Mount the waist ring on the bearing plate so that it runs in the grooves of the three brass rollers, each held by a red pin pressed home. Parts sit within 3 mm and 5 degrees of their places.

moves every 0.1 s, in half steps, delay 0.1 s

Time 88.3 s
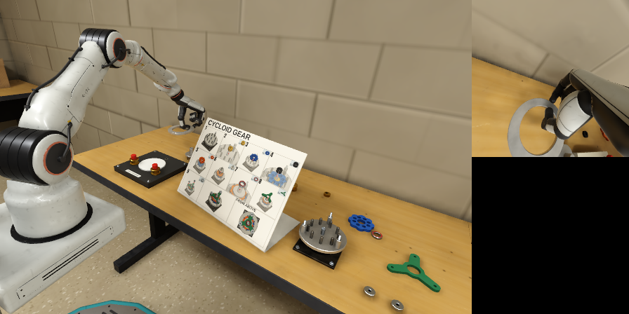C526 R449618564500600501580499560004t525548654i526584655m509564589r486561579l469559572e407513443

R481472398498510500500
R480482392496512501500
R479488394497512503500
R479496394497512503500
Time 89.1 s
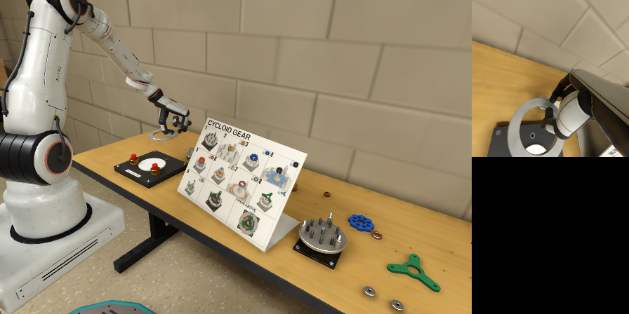C526 R439613521500600501589499545004t525548654i526584655m509564589r486561579l469559572e400490414

R487508431496508501500
R491510449497506503500
R494508464498504502500
R498504480
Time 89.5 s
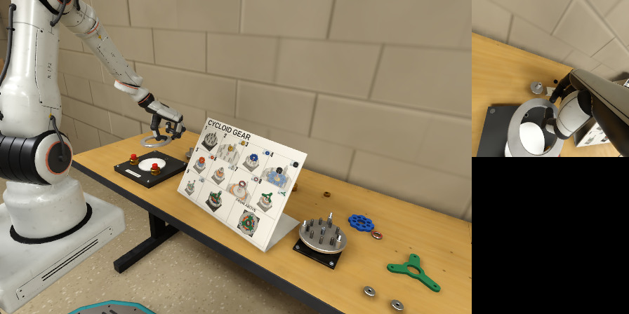C526 R436615508500600501591499541004t525548654i526584655m509564589r486561579l469559572e399488408

hold
hold
hold
R502498498498500500500
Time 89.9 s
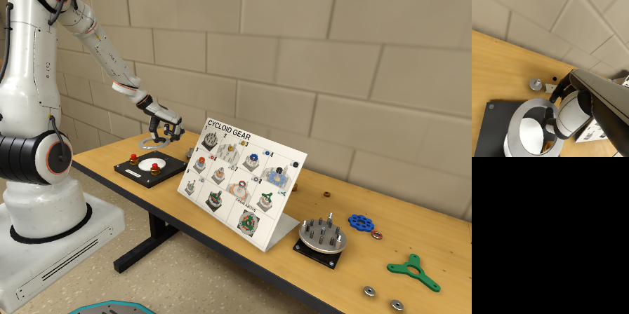C526 R435616506500600501591500541004t525548654i526584655m509564589r486561579l469559572e399488407

R500500498
R500510498
R500522498502500502500
R501540496
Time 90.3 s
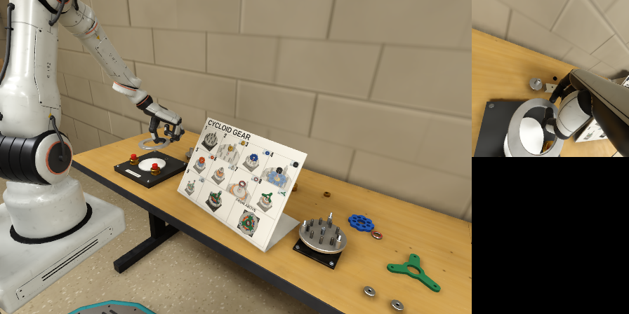C526 R435617506500600500591500541004t525548654i526584655m509564589r486561579l469559572e399488408

R501556496502500502500
R499564494503500503500
R499562494
R499548496504500501500
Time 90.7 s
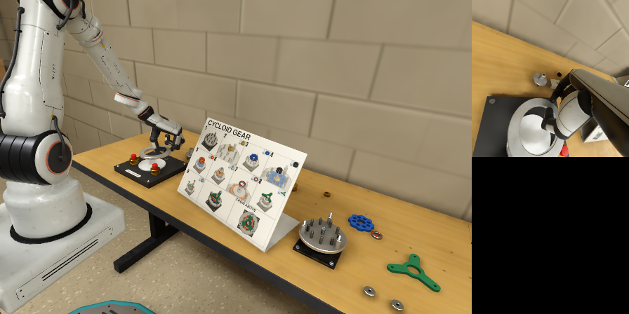C526 R435630506499600501591501541004t525548654i526584655m509564589r486561579l469559572e400492417

R499536496
R498522492
R496512491
R495504487
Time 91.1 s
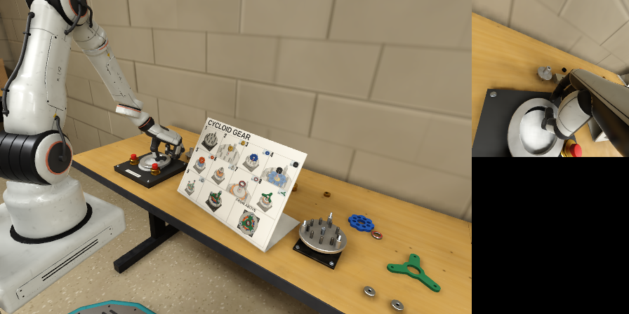C526 R435638505499600503591500541004t525549654i526584655m509564589r486561579l469559572e400494420

R492500483
R492498481
R492498481
hold
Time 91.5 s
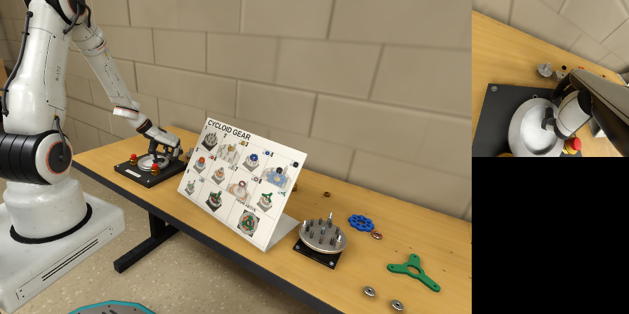C526 R433638503499600503591500541004t525549654i526584655m509564589r486561579l469559572e400493419

R499498494
hold
hold
Rt500508496i502493497
Rt499500500i500499500
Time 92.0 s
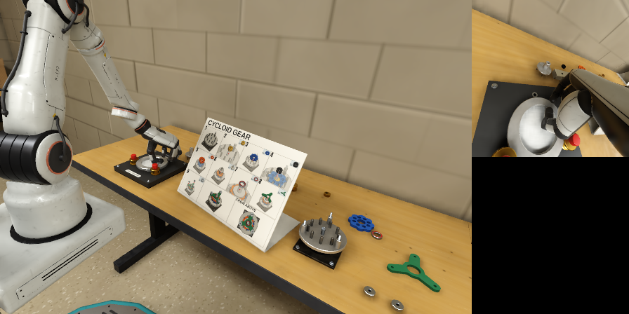C526 R433638502498600503591500540004t526549654i526584655m509564589r486561579l469559572e400493418

Rt500499500i500501500
Rt500498500i499502500
Rt500498500
Rt500497500i500502500
Rt499492500i499508500m500498506r500498505l501498505
Rt499493500m500497510l500498505
Rm500499512r500497509l501498508
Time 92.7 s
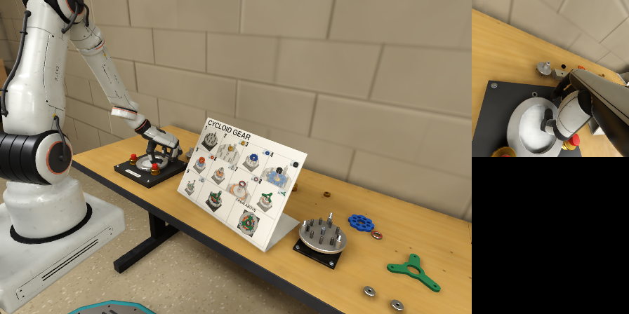C526 R433638501498600503591500541014t525541654i525592656m509562592r486560582l469558575e400493418

Ri500501501m500500509r500499506l501499506
Rm500501506r500500505l500500504
Rr500500503l500500502
R500488498r500500503l500500502
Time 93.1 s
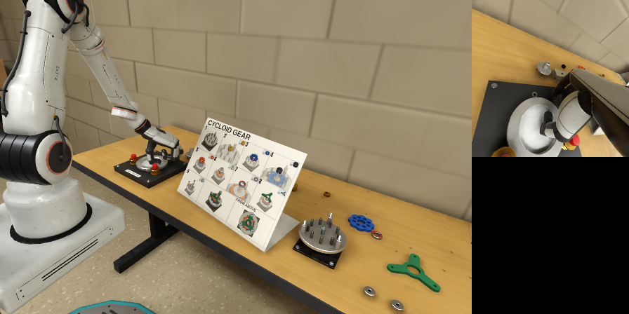C526 R433638501498600503591500541019t524538654i524594656m509562603r486558590l469556581e400493418

R500466498m500500501
R500444498r500499502l501499502
R502430498
R502430498
